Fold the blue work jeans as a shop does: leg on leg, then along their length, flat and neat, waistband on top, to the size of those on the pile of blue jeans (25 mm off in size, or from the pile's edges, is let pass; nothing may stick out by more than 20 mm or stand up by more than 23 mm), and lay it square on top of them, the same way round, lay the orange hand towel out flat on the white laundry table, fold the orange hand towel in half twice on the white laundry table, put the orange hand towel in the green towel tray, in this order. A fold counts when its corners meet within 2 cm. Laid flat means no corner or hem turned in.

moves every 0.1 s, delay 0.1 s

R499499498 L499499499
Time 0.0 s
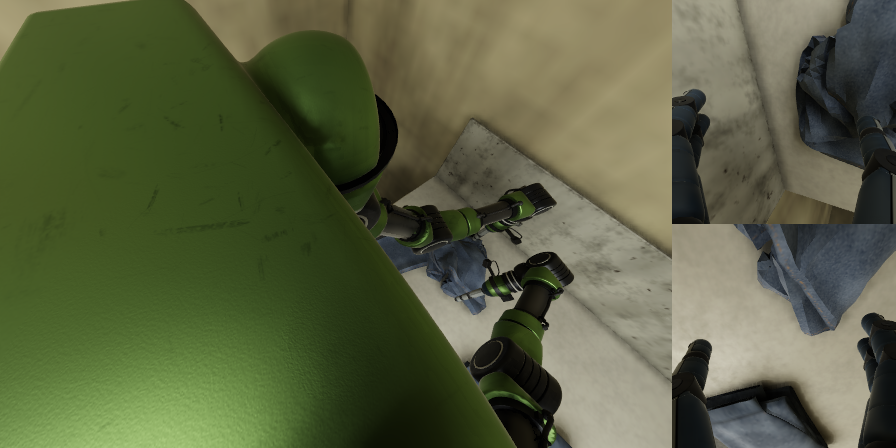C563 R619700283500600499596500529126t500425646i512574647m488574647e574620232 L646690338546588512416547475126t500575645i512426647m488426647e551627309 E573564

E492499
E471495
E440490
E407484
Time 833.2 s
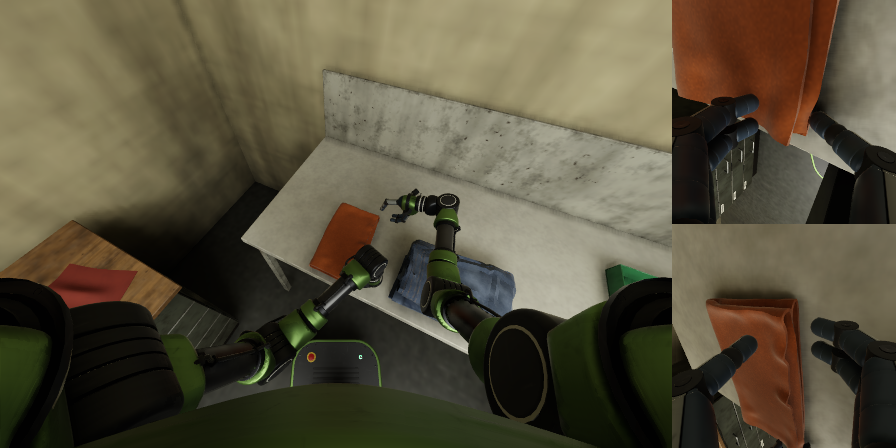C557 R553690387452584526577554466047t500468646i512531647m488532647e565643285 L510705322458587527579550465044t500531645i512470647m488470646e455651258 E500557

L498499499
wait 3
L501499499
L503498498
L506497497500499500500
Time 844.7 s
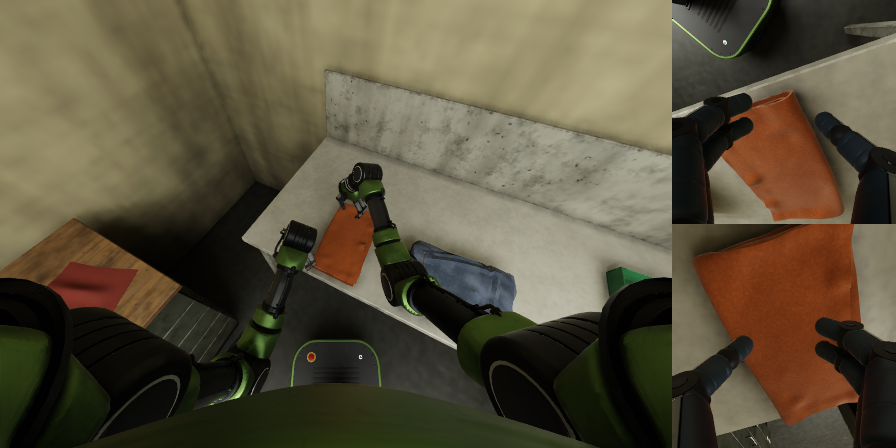C557 R513683386509599493579489440054t500464646i512535647m488535647e541638295 L470684334509599495441510580054t500536645i512465647m488465646e442654247 E500557

R505500501 B517455542
B521447549
B522443553
B522445553
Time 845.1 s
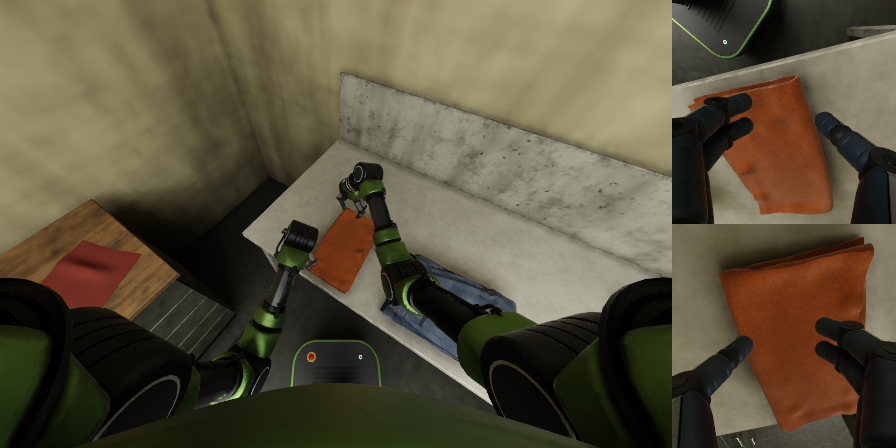C557 R513683387508599493579489440054t500464646i512535647m488535647e538638293 L470684334509599495441510580054t500536645i512465647m488465646e439653248 E500557

B520450548
B516459540
B511470529
B506485515
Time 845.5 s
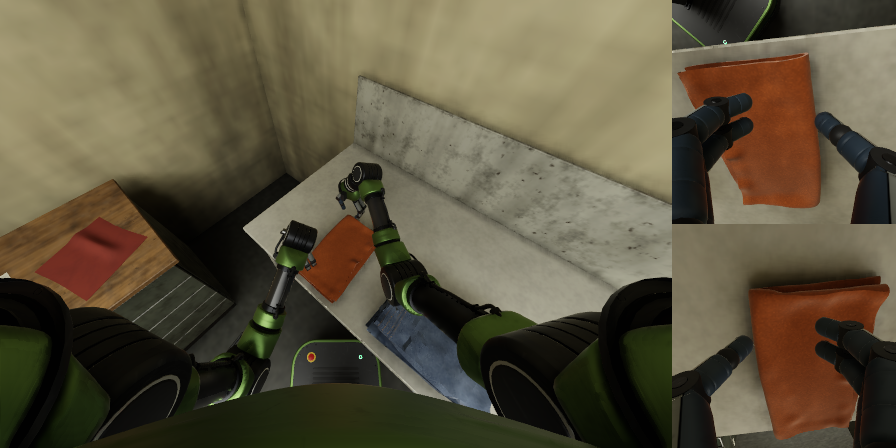C557 R512683386508599492579489440054t500464646i512535647m488535647e537638293 L468684333509599494441510580054t500536645i512465647m488465646e438653246 E500557

hold
hold
hold
hold
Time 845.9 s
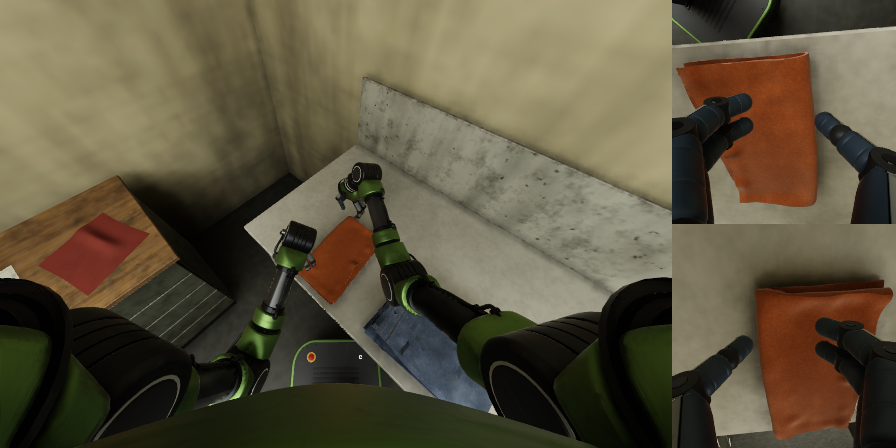C557 R512683386508599493579489440054t500464646i512535647m488535647e540638295 L469684333509599495441510580054t500536645i512465647m488465646e442653247 E500557

hold
hold
hold
hold
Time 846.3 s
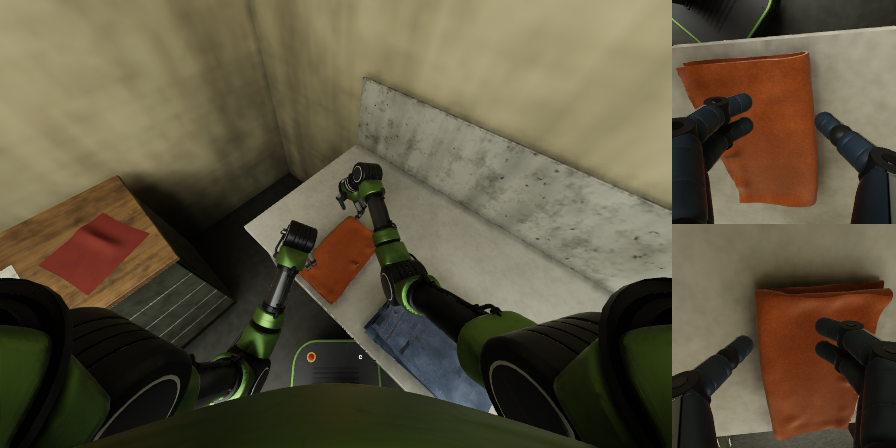C557 R512683386508599493579489440054t500464646i512535647m488535647e539638295 L469684333509599494441510580054t500536645i512465647m488465646e441653247 E500557

hold
R498501498 L499502499
R498504498500500499500 L500504500499499500500
R497507498499500499500 L499508500498498500500
